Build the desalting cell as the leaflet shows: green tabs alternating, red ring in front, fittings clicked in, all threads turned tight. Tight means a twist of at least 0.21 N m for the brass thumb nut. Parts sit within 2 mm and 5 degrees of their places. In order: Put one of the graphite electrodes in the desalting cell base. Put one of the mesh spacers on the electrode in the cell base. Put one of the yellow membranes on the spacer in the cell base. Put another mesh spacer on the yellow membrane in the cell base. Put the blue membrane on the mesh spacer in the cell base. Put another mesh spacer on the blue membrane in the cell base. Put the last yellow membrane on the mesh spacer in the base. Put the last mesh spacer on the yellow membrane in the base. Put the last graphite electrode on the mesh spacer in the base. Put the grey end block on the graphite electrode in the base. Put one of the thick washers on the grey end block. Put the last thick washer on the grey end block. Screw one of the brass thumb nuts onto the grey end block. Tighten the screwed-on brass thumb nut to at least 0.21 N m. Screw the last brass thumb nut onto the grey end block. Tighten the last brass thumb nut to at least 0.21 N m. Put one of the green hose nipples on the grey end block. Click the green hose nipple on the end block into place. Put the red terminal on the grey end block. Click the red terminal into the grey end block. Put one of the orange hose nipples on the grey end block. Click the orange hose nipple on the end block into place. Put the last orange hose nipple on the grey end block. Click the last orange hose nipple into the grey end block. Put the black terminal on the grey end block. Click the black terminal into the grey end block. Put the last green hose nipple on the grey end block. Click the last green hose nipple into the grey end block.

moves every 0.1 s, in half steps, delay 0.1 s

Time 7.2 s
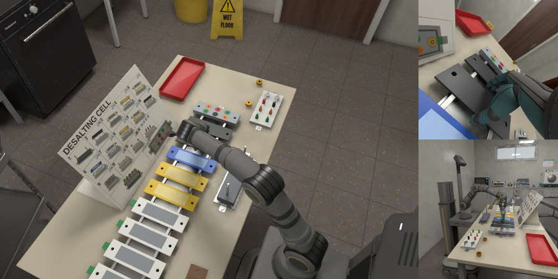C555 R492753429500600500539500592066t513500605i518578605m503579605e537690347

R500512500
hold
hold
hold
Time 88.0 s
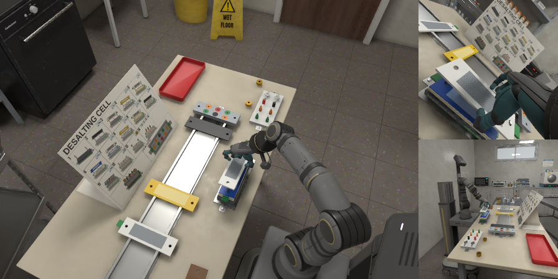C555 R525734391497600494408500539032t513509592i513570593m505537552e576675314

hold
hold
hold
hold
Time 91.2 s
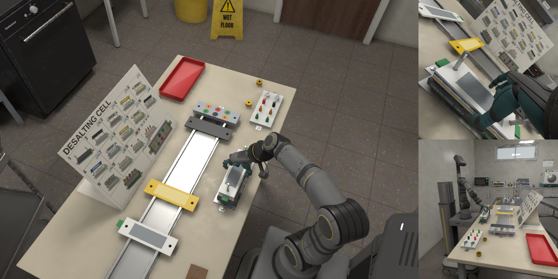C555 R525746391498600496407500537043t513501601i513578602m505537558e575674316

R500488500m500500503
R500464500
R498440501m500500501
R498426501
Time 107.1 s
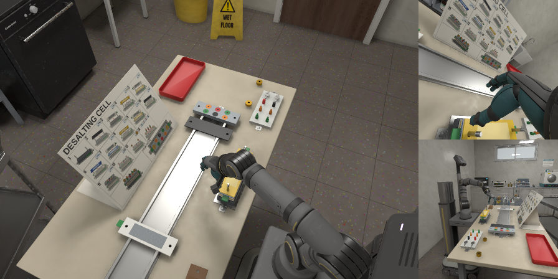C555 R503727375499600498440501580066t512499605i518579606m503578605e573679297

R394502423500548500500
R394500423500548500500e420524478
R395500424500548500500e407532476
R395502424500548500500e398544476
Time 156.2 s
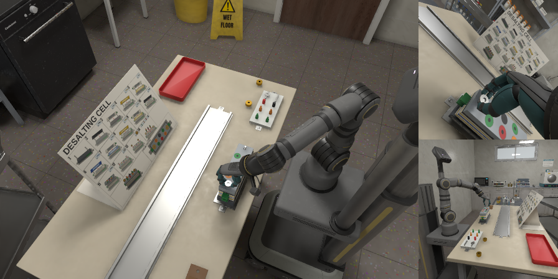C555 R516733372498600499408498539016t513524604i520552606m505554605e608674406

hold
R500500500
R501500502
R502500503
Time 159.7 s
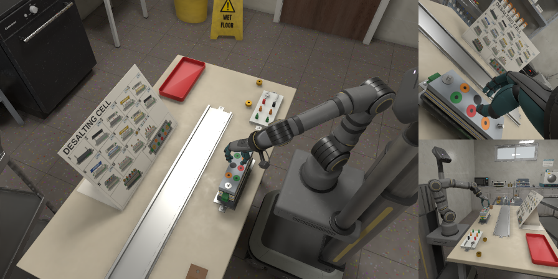C555 R525729394497600498408498539027t512520604i520559605m505559605e622676414

R550500633
R549500631
R549500631e564542530
R550500633e556542528
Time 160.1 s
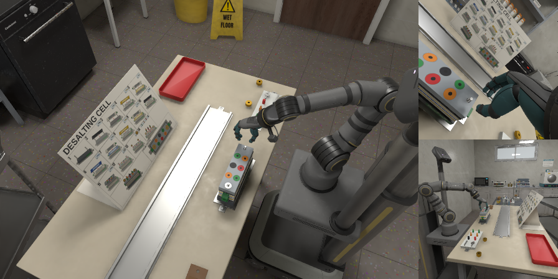C555 R533729416498600498408499539027t512520604i520559605m505559605e636682420

R550500633503500498500e549542525
R550500633e543538519
R549500631e535534516
R549500631e529530518
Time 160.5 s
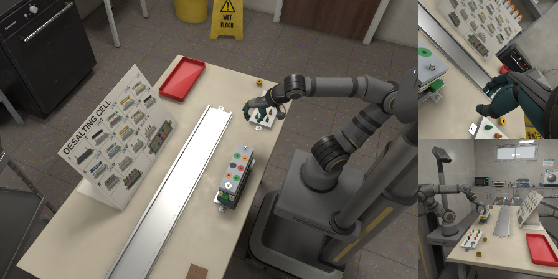C555 R542729439499600499408499539027t512520604i520559605m505559605e645690425

R550500633e521528520
R550500633e515524521
R550500633e508522525
R547502632e502520531
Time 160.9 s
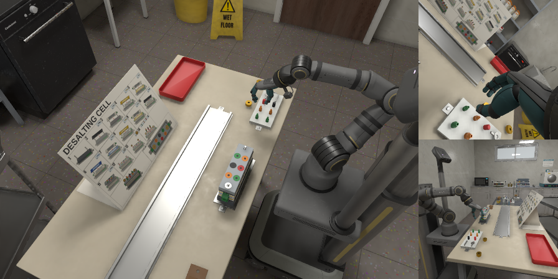C555 R550729459499600499408499539027t512520604i520559605m505559605e650695429

R548512629e499520533
R544526623e498524536
R539548607502502496500e500526535
R531574584
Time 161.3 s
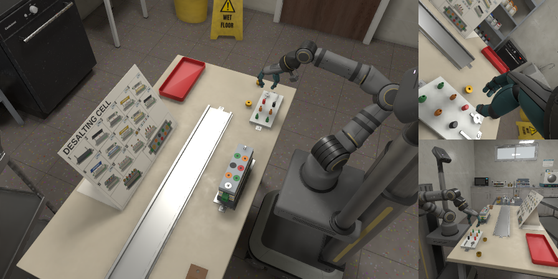C555 R559732484499600499408499539027t512520604i520559605m505559605e650699434

R519586556
R508586530
R503564512
R499536503
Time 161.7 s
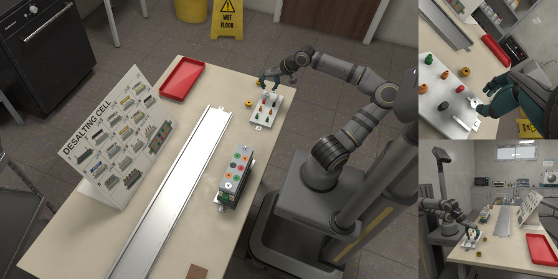C555 R563745493500600499408500539027t512520604i520559605m505559605e651704439

hold
hold
R498500501
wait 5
R497500499
hold
hold
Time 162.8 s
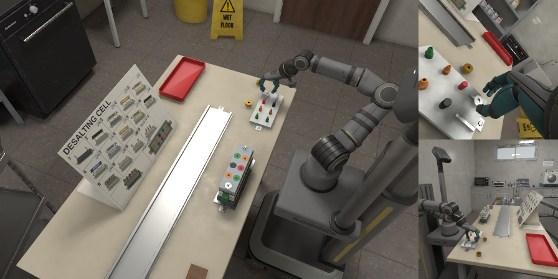C555 R563749493500600500408500539027t512520604i520559605m505559605e651704439

R497510499
R497520499
R497526499
R499522498
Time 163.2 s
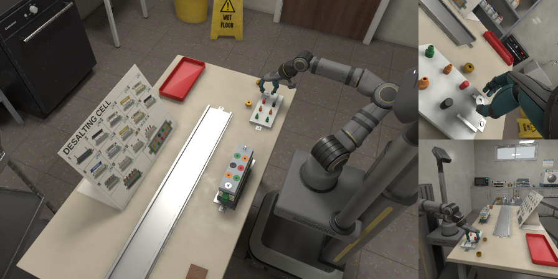C555 R563751493500600500408500539027t512520604i520559605m505559605e651704439

hold
R500506500
hold
hold
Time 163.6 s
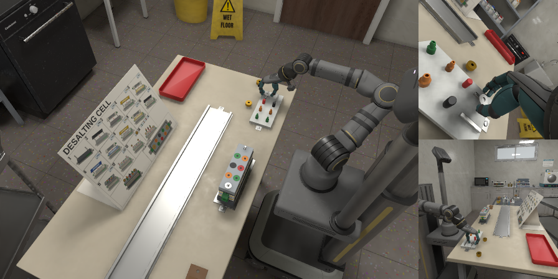C555 R563754493500600500408500539027t512520604i520559605m505559605e651704439

hold
Rt500503500i500497500m500497500
Rt500505500i500494500m500495500
Rm500495500
Rt500504500i500494500m500495500
Rt500503500i500494500m500495500
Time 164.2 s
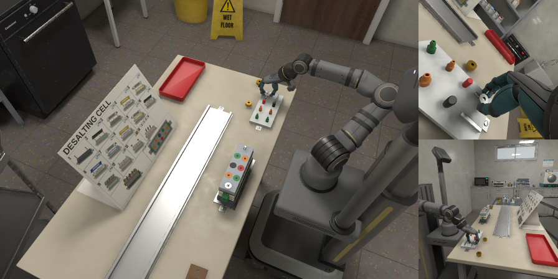C555 R563754493500600500408500539019t513523604i520555606m505555605e651704439

Rt500499500i500499500m500497500
Rt500501499i500499499m500500499
R498496501
R498486501
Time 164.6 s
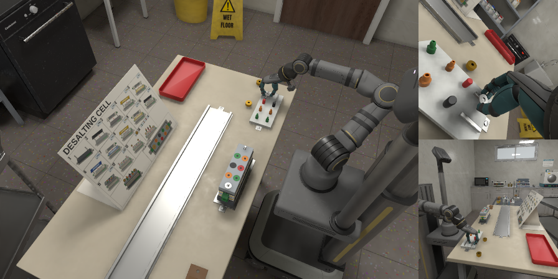C555 R563754493500600500408500539017t512522605i520552606m505552606e651704439

R497456499
R496426498e497492495
R494398485e493484492
R485388467e492478486
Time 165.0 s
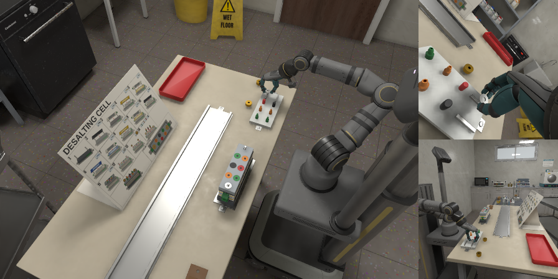C555 R563750493500600500408500539017t512523604i520553605m505554605e651703439

R474400436t501502500m500499500
R465424409
R458454388
R453478377e501478462
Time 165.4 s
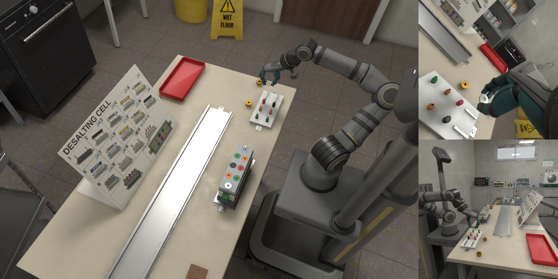C555 R560732486500600500408500540017t513523604i520553605m505553605e650699435

R453492372e501482467
R452500371e498484476
R452500371e494484485
R450502372e486480488
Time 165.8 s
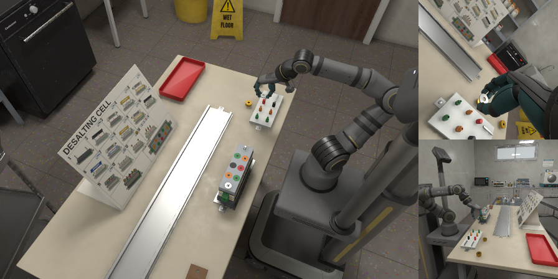C555 R551727462500600501408500540017t513523604i520553605m505553605e649695428

R451502373e479476487
R451502373e472470484
R452500371e465466484
R452500371e458464483
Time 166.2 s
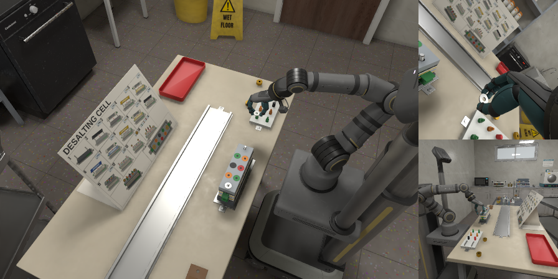C555 R543727439500600501408500540017t513523604i520553605m505553605e646690426

R453502372e451462480
R455504380e447462477
R463514406e457470481
R474524436
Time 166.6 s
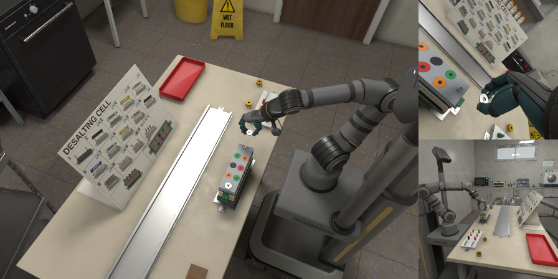C555 R535728417500600501408500540017t513523604i520553605m505553605e638684422

R486522469
R495512487
hold
hold
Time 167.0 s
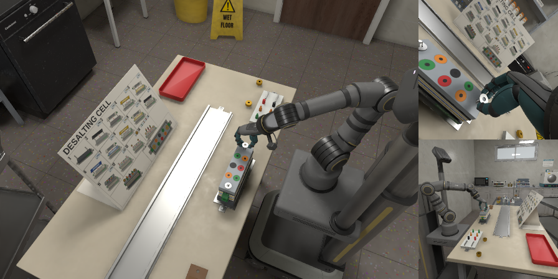C555 R532731409500600500408500540017t513523604i520553605m505553605e633681420

hold
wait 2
R499504503497500499500
R501506502496500500500
R501508502
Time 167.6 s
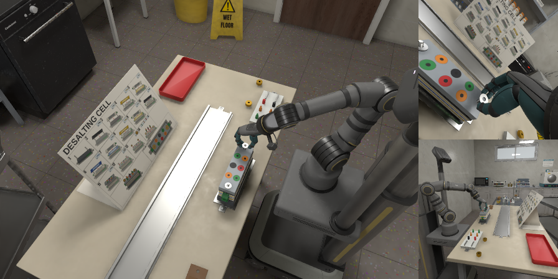C555 R532731408500600500408500540017t513523604i520553605m505553605e633681420

R501508502
R499506503
hold
R498502501
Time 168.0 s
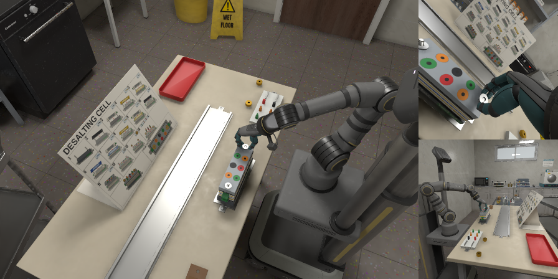C555 R533733408500600498408501540017t513523604i520553605m505553605e634681420

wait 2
R501500502
Rt499502500
R499500503
hold
R497502502
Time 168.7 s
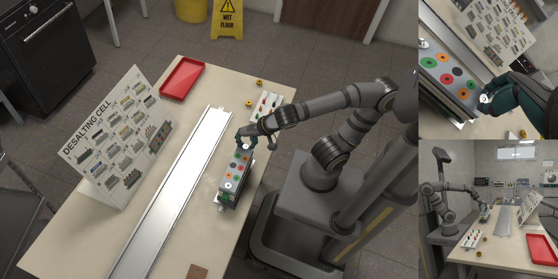C555 R533733409500600498408501539017t512523604i520553605m505553605e634681420

R498502501
hold
hold
hold
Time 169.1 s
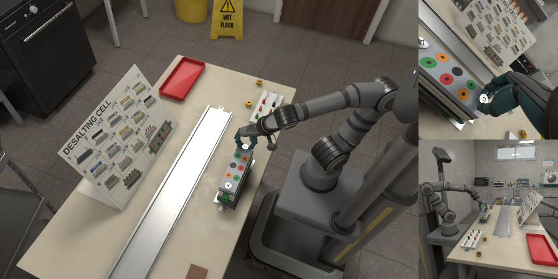C555 R532733409500600498408501540017t512523605i520553605m505553605e634681420

R498504501
R498510501
hold
hold
hold
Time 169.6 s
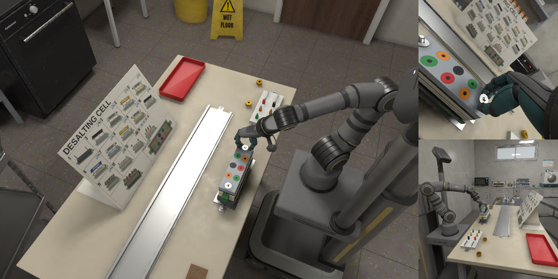C555 R532735408500600498408501539017t512523605i520553605m505553605e634681420

hold
Rt500501500
Rt500499500i500499500m500499500
Ri500501500m500501500
Rt500498500i500502500m500502500
Rt500498500i500503500m500503500
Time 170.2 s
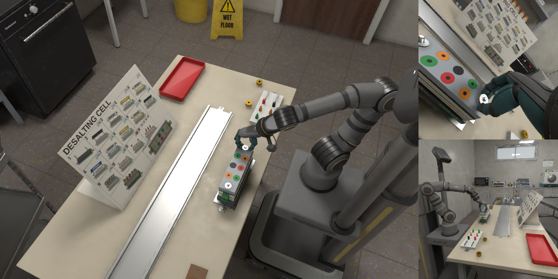C555 R532735408500600498408501540018t512522605i520553605m505553605e634681420

Rt500497500i500505500m500505500
Rt501492500i500510500m500510500
Rt501492500i500511500m500510500
hold
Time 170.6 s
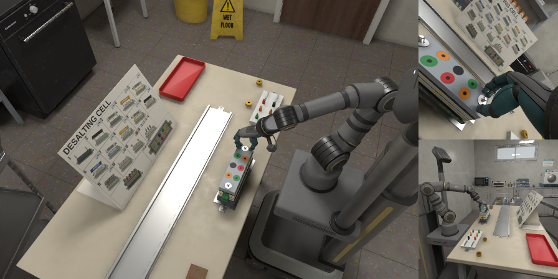C555 R532735408500600498408501540027t512519605i520558605m505559605e634681420

hold
hold
Rt500499500m500501500
R501486509
R504462523
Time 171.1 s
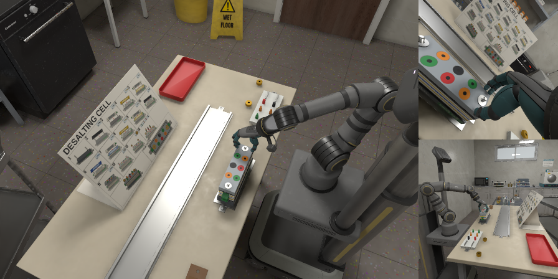C555 R532735408500600498408501539041t513513605i520566605m505566605e634681420

R511452551
R520464586500502500500
R526482615e535524521
R528494632502504499500e534526522
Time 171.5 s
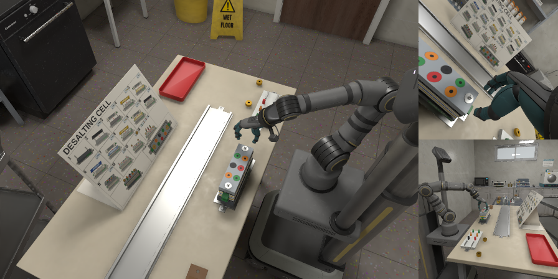C555 R534728416500600498408501540041t513512605i520567605m505567605e637683422

R529498636
R529500636
R530500635502504499500
R530500635e509516520
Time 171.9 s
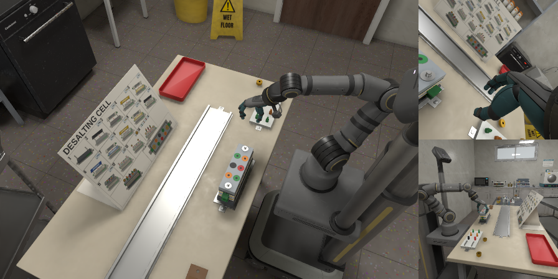C555 R538727436500600498409501541041t513512605i520567605m505567605e642687425

R530500635e504514526
R530500635502502499500e499514531
R530500635e494510534
R529500636503504501500e489510537
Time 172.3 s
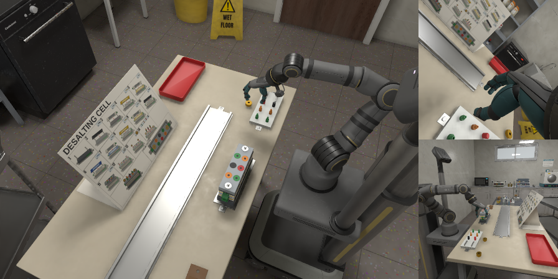C555 R545727462500600498409501542041t513512605i520567605m505567605e643690429

R528502634e485512541
R528502634503504501500e481516546
R529504633e479520552
R528512632502504499500e477526555
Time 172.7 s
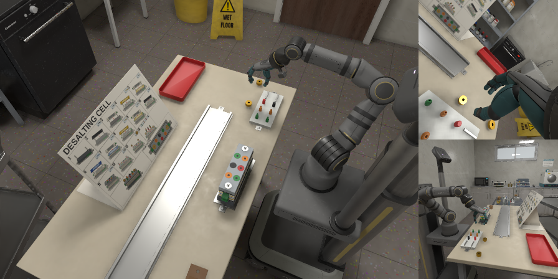C555 R549728482500600499410500544041t513512605i520567605m505567605e641692437

R525530622
R522554608503504501500
R517576585503504501500
R511594558503504501500
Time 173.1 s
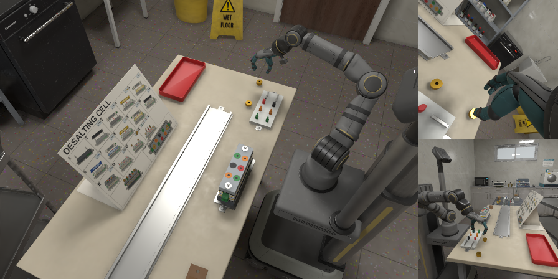C555 R554731504500600499411501545041t513512605i520567605m505567605e637698446

R504596535
R500588516
R499564505
R497536499
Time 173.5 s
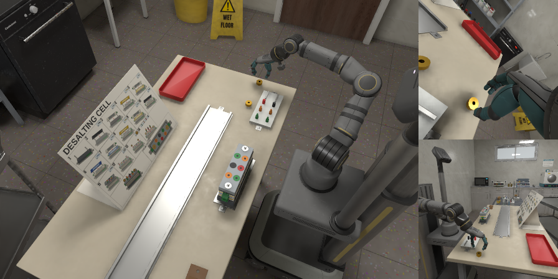C555 R557746514500600499412500547041t513512605i520567605m505567605e638703451

R499514498
hold
hold
hold
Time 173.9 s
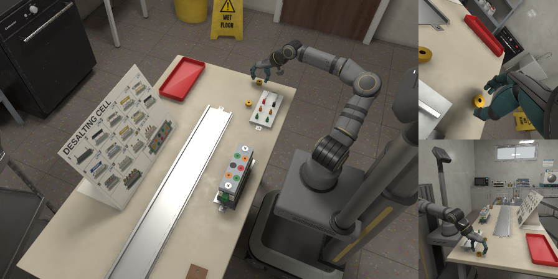C555 R556753515500600500412500547041t513512605i520567605m505567605e638704451

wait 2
R497512499t500505500i500495500m500495500
R497522499500502500500
R497528499t500505500i500495500m500495500
R497524499t500505500i500495500m500495500
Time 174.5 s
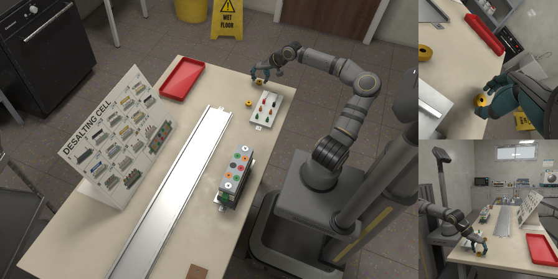C555 R556755515500600500412500547034t513516605i520563605m505563605e638704452

Rt500505500i500495500m500495500
Ri500495500m500495500
Rt500505500i500495500m500495500
Rt500505500i500495500m500495500
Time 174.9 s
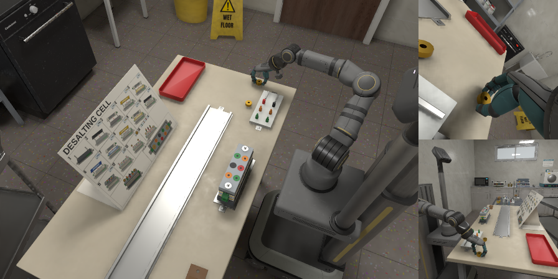C555 R556757514500600500412500548025t513520605i520558605m505558605e638705452

Rt500501500i500499500m500499500
Rt500505498i499498499m500498499
R500496500t501510497i499496499m500496498
R500486500t501512497i499495499m500495498
R500458500502496499500
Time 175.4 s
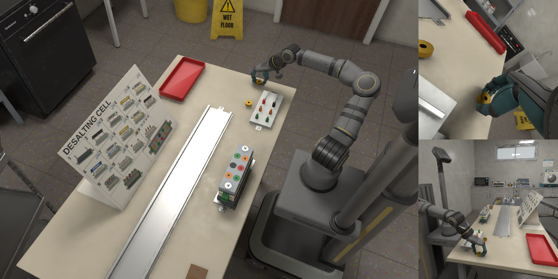C555 R556757514500600500412500548021t513521604i520556605m506556605e638705452

R497426499502490499500i499494498m499494498e496496500
R496394493500480500500e491498505
R494378482500468500500
R490382459500460500500
